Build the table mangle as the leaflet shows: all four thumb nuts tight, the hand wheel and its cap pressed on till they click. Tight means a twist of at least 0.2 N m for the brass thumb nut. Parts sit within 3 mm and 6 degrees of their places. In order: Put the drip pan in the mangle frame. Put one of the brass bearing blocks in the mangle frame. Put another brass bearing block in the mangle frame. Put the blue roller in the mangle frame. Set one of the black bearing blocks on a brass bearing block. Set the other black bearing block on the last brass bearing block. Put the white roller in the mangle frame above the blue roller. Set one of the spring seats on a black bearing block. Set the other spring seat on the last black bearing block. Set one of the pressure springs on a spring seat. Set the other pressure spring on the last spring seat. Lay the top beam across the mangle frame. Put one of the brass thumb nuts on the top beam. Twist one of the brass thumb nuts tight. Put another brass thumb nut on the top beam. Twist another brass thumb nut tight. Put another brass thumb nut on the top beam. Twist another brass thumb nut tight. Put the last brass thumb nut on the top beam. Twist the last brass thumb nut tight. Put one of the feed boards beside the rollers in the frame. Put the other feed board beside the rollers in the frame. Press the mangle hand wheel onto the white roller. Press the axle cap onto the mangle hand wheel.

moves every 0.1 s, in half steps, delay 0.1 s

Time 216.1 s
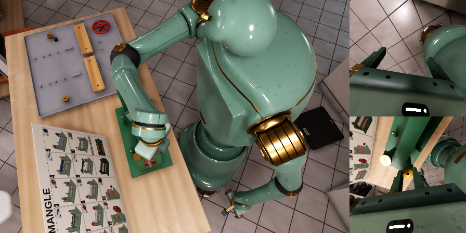C566 R488684304500600500551500586025e465653368 L581841276500600500466500594110e605718285

R500508500
R501508501
R501510501
hold
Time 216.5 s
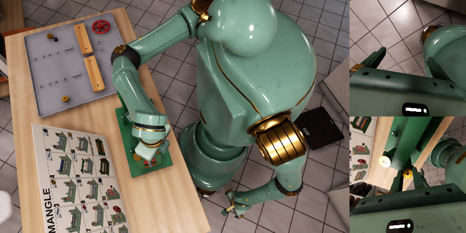C566 R488686304500600500551500586025e465655368 L581841276500600500466500594110e605718285

R501504501500508500500
R501504501500548500500e499492501
R501504501500592500500
R501504501500616500500
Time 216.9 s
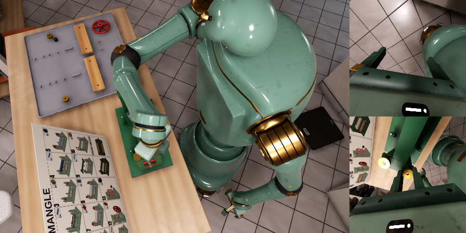C566 R488687304500600500562500579025e465654369 L581841276500600500466500594110e605718285

R501504501501622501500
R501504501503624500500
R500504503503624500500
R500504503500622500500e498454510
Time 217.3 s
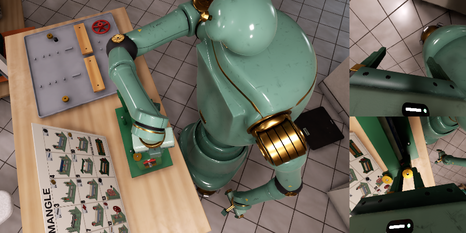C566 R488687304500600500599500517025e464644371 L581841276500600500466500594110e604718285

R500504503501622501500
R500504503501622501500
R500504503501622501500
R500504503503622500500
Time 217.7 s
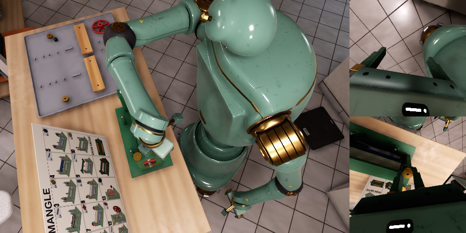C566 R488687304500600500569500428025e464634372 L581841276500600500466500594110e605718285

R500504503501622499500
R500504503500622500500
R500504503501622501500
R500504503503622500500
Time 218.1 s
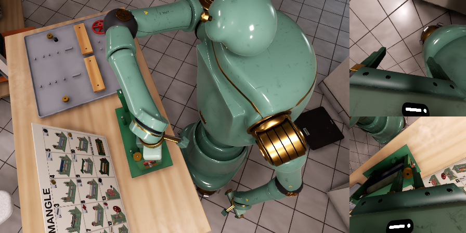C566 R488687304501600499489499401025e467623373 L581841276500600500466500594110e605718285

R500504503503624500500
R500504503501622501500
R500504503501622501500e521470496
R500504503503622500500e506494497
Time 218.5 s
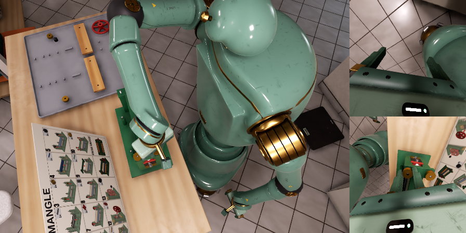C566 R488687304500600499417500444025e473613373 L581841276500600500466500594110e605718285

R500504503501622499500e503498497
R500504503500622500500e500500500
R500504503500622500500e500500500
R500504503500622500500e497504500
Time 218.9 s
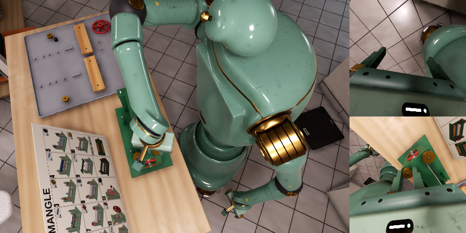C566 R488687304500600499404500527025e474612372 L581841276500600500466500594110e605718285

R500504503501622501500e501500499
R500504503500622500500e500502497
R500504503500614500500e503498497
R500504503500576500500
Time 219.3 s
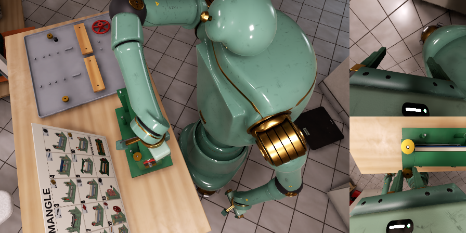C566 R488687304500600499458500591025e474612372 L581841276500600500466500594110e605718285

hold
hold
hold
R500504503500500500514
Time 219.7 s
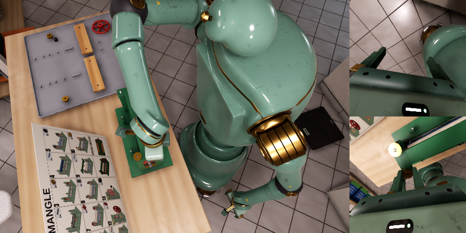C566 R488687304500600499490501600025e475611372 L581841276500600500466500594110e605718285

R500504503500500500508
hold
R500500500
R501498499500476500500
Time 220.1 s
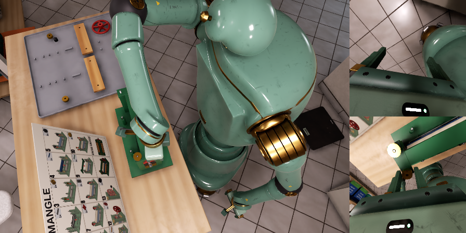C566 R488688304500600499490501600033e474611372 L581841276500600500466500594110e605718285

R501494499500430500500
R500494500500394500500
R500496500500382500500
R500500500501380501500
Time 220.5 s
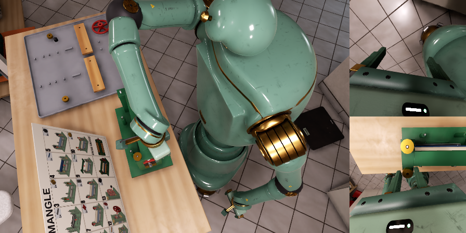C566 R488687304500600499440501580033e471616373 L581841276500600500466500594110e605718285

R501500499501382501500
R500500500500382500500
R500500500500382500500
R501500501501380501500
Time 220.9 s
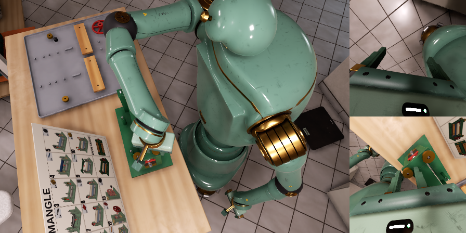C566 R488687304500600499400500508033e466626373 L581841276500600500466500594110e605718285

R503500500501382501500
R503500500500382500500
R500500500500382500500e493558496
R499500501501380501500
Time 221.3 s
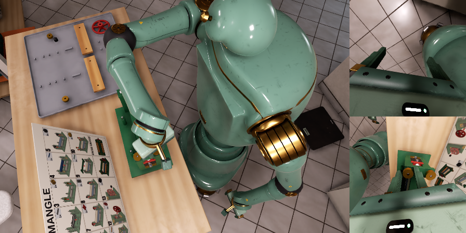C566 R488687304500600499429499430033e464637372 L581841276500600500466500594110e605718285

R500500500501382501500
R503500500500382500500
R503500500500382500500e507552487
R500500500500382500500e507540490
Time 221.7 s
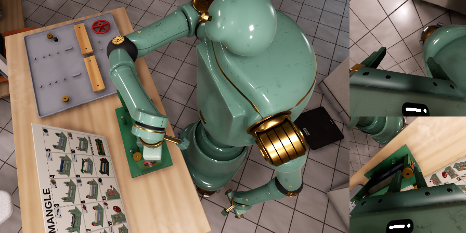C566 R488687304500600499507499400033e464647370 L581841276500600500466500594110e605718285

R500500500500382500500e504520496
R501500501501382501500e501506499
R501500501499382501500e499500501
R500500500500382500500e500502500
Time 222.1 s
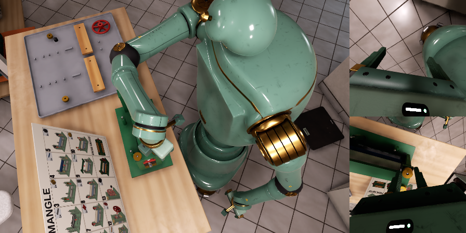C566 R488687304500600500580500440033e465653369 L581841276500600500466500594110e605718285

R500498500500382500500e500500500
R503500500500406500467e500500500
R501500501500452500500
hold
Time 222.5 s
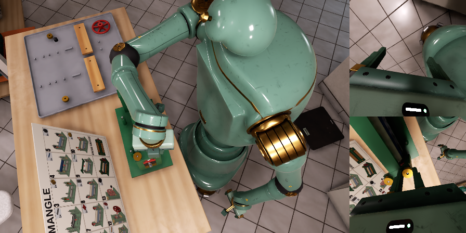C566 R488687304500600499600500508025e465653369 L581841276500600500466500594110e605718285

hold
R501500501500526500500
R501500501500570500500
R501500501500604500500
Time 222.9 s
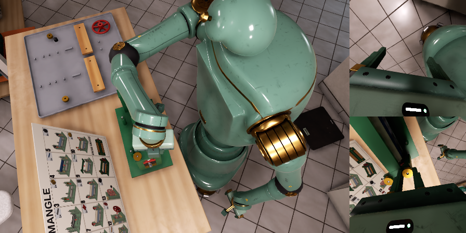C566 R488687304499600499600500498025e464652369 L581841276500600500466500594110e605718285

R501500501500616500500e494454511
R501500501500618500500
R501500501500618500500
R501500501500618500500
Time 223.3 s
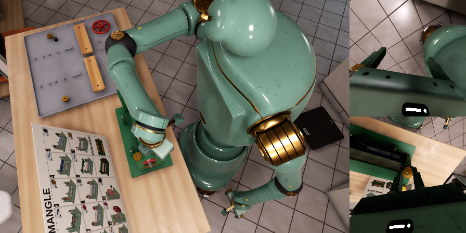C566 R488687304499600499567500426025e463643371 L581841276500600500466500594110e605718285

R503500500500616500500
R503500500500618500500
R503500500499616499500
R503500500499616499500
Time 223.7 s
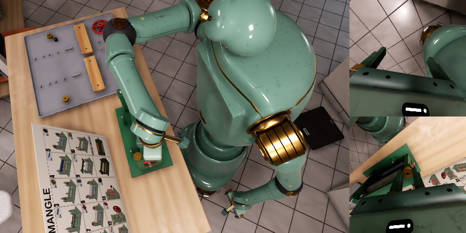C566 R488687304499600500489500401025e465632372 L581841276500600500466500594110e605718285

R503500500500616500500
R503500500500616500500
R503500500500614500500
R501500499500616500500
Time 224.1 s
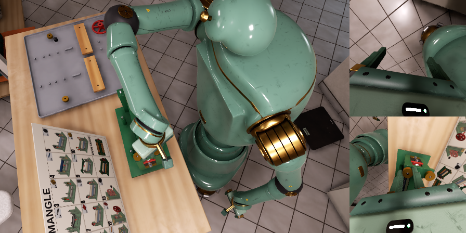C566 R488687304500600500419499441025e468621373 L581841276500600500466500594110e605718285

R501500499500616500500
R500500500499614501500e524464496
R500500500499616501500e514480498
R500500500500616500500e503496500
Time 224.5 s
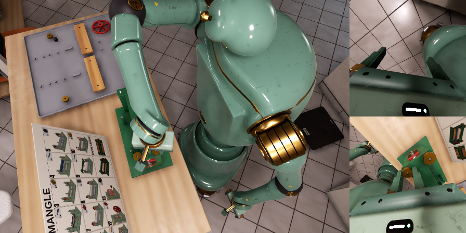C566 R488687304500600500402500520025e473612372 L581841276500600500466500594110e605718285

R500500500500614500500e500502497
R500500500499614501500e499502499
R500500500499616501500e503496500
R500500500500616500500e504496499
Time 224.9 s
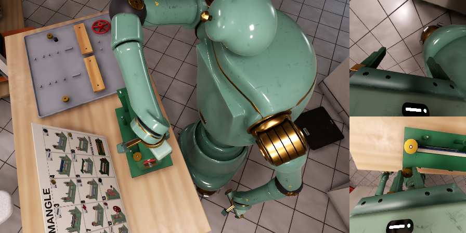C566 R489687304500600499449500586025e474612372 L581841276500600500466500594110e605718285

R500500500500616500500e504496499
R499500501500616500500
R499500501500616500500
R499500501499590501500
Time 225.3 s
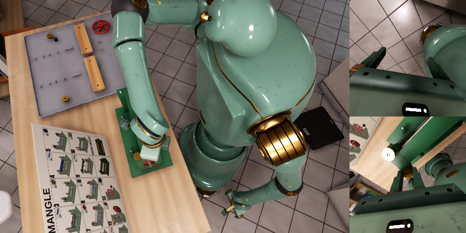C566 R489687304500600500529500596025e476610372 L581841276500600500466500594110e605718285

R499500501499546501500
hold
hold
R499500501501500501515
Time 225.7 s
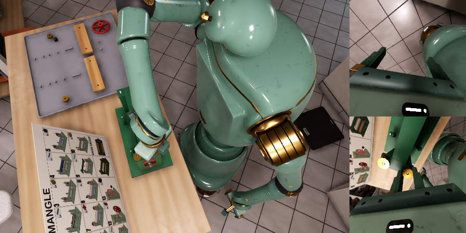C566 R489687304500600499557501582025e480605371 L581841276500600500466500594110e605718285

R499500501501500501508
hold
hold
R500500500500492500500
